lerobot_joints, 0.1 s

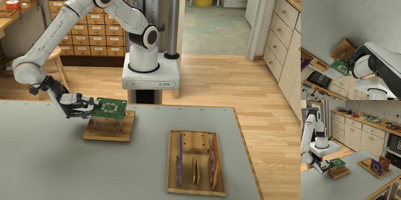R joints 43 40 85 -7 113 -2, 516 -177 98, -6 99 -10, -1 -10 -99, 2, tips 21 54 176, 34 77 178, 9 77 178, -15 61 80, -31 59 73. Torso joints 455. Base. Camera 1461 37 772, -83 0 -56, 0 100 1
{"j1.pos": 42.9, "j2.pos": 40.3, "j3.pos": 85.2, "j4.pos": -7.1, "j5.pos": 112.9, "j6.pos": -2.1, "grip.pos": 1, "thumb_x.pos": 21.4, "thumb_y.pos": 54.4, "thumb_z.pos": 176.0, "index_x.pos": 34.4, "index_y.pos": 76.9, "index_z.pos": 178.0, "middle_x.pos": 8.8, "middle_y.pos": 77.5, "middle_z.pos": 177.5, "ring_x.pos": -14.7, "ring_y.pos": 61.2, "ring_z.pos": 79.6, "little_x.pos": -31.3, "little_y.pos": 59.5, "little_z.pos": 72.6, "t1.pos": 455.0, "forward.pos": 0.0, "left.pos": 0.0, "turn_left.pos": 0.0}

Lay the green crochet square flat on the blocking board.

{"j1.pos": 42.8, "j2.pos": 40.8, "j3.pos": 85.3, "j4.pos": -6.7, "j5.pos": 112.2, "j6.pos": -2.0, "grip.pos": 0, "thumb_x.pos": 23.4, "thumb_y.pos": 72.8, "thumb_z.pos": 169.4, "index_x.pos": 32.0, "index_y.pos": 67.2, "index_z.pos": 174.3, "middle_x.pos": 8.1, "middle_y.pos": 68.5, "middle_z.pos": 173.4, "ring_x.pos": -15.1, "ring_y.pos": 61.7, "ring_z.pos": 79.1, "little_x.pos": -30.6, "little_y.pos": 59.4, "little_z.pos": 72.6, "t1.pos": 455.0, "forward.pos": -0.1, "left.pos": -0.1, "turn_left.pos": 0.0}
